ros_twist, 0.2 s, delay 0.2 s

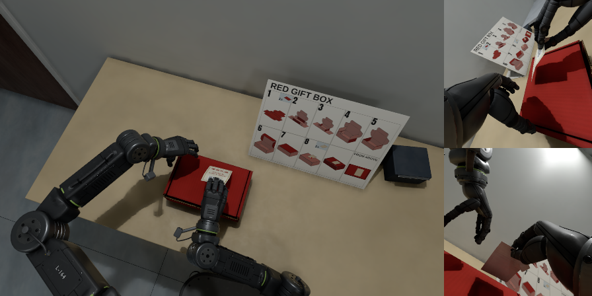R 461 123 174, 85 7 -52, 52 -8 85, 0, tips 12 35 104, 18 43 105, 4 45 105, -10 44 101, -23 40 92. L 524 232 144, 4 -8 -100, -56 82 -8, 72, tips 12 3 105, 18 -81 106, 4 -82 105, -11 -82 102, -23 -82 89. Base. Camera 220 43 1027, 38 8 -92, 21 -98 0

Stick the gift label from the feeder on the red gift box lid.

right_twist: {linear: {x: 0.000, y: 0.000, z: 0.000}, angular: {x: 0.00, y: 0.00, z: 0.00}}
right_gripper: {position: 0.000}
right_thumb: {thumb_x: 0.007, thumb_y: -0.004, thumb_z: 0.004}
right_index: {index_x: 0.000, index_y: 0.000, index_z: 0.000}
right_middle: {middle_x: 0.003, middle_y: -0.005, middle_z: -0.006}
right_ring: {ring_x: 0.000, ring_y: 0.000, ring_z: 0.000}
right_little: {little_x: 0.000, little_y: 0.000, little_z: 0.000}
left_twist: {linear: {x: 0.000, y: 0.000, z: 0.000}, angular: {x: 0.00, y: 0.00, z: 0.00}}
left_gripper: {position: 0.072}
left_thumb: {thumb_x: 0.000, thumb_y: 0.000, thumb_z: 0.000}
left_index: {index_x: 0.000, index_y: 0.000, index_z: 0.000}
left_middle: {middle_x: 0.000, middle_y: 0.000, middle_z: 0.000}
left_ring: {ring_x: 0.000, ring_y: 0.000, ring_z: 0.000}
left_little: {little_x: 0.000, little_y: 0.000, little_z: 0.000}
cmd_vel: {linear: {x: 0.000, y: 0.000}, angular: {z: 0.00}}
